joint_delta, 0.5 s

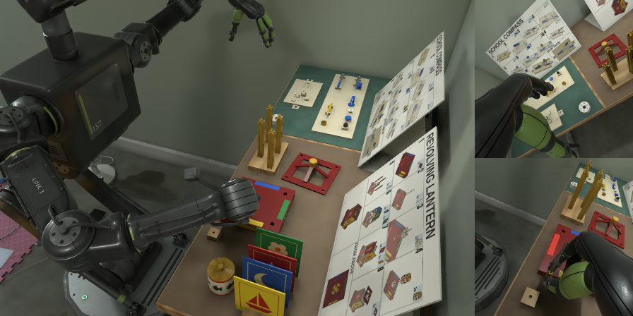R joints 77 32 -72 74 117 -86 -43, 472 -95 850, -35 1 -94, 0 100 1, 0, tips 15 36 124, 16 58 125, 6 44 68, -10 41 61, -22 41 55. L joints 5 93 38 120 95 -94 32, 351 384 1057, 0 0 -100, -100 0 0, 96, tips 15 12 123, 21 -106 124, 4 -106 125, -13 -107 122, -28 -104 102. Torso joints 293. Base. Camera 747 -643 1540, -30 70 -65, 92 38 -2

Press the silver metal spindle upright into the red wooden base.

R504441503429495497485499t500504499i501495499m500500500r500500500l500500500 L500500500500500500501500 B500500500
